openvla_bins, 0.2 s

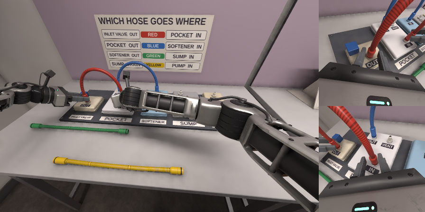R -172 -37 565, -43 -5 90, 86 -32 40, 35. L -364 -42 582, 56 1 83, 75 42 -51, 35. Base. Head 0 39. Camera 1264, 0 -78 -63

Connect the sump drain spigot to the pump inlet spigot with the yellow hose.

128 128 127 128 128 128 80 128 128 127 128 128 128 80 128 128 128 128 128
